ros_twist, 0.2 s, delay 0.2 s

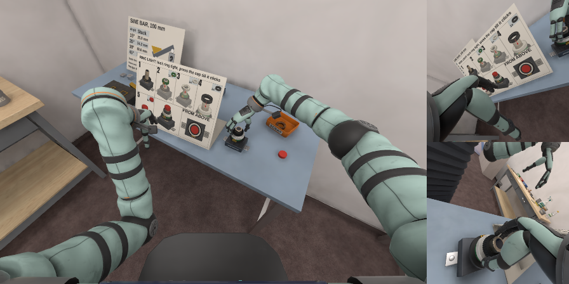R 544 -103 947, 0 1 -100, -24 97 1, 49, tips 13 8 104, 18 70 105, 4 70 105. L 432 194 1064, 0 0 -100, -100 0 0, 81, tips 13 10 103, 18 -89 104, 3 -90 105. Base. Head 0 50. Camera 91 0 1462, 61 0 -79, 0 -100 0

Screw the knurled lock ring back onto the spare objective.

right_twist: {linear: {x: 0.000, y: 0.000, z: 0.000}, angular: {x: 0.00, y: 0.00, z: 0.00}}
right_gripper: {position: 0.044}
right_thumb: {thumb_x: 0.002, thumb_y: 0.025, thumb_z: 0.000}
right_index: {index_x: 0.000, index_y: -0.027, index_z: 0.000}
right_middle: {middle_x: 0.000, middle_y: -0.026, middle_z: 0.000}
left_twist: {linear: {x: 0.000, y: 0.000, z: 0.000}, angular: {x: 0.00, y: 0.00, z: 0.00}}
left_gripper: {position: 0.081}
left_thumb: {thumb_x: 0.000, thumb_y: 0.000, thumb_z: 0.000}
left_index: {index_x: 0.000, index_y: 0.000, index_z: 0.000}
left_middle: {middle_x: 0.000, middle_y: 0.000, middle_z: 0.000}
cmd_vel: {linear: {x: 0.000, y: 0.000}, angular: {z: 0.00}}
head: {pan: 0.00, tilt: 0.00}
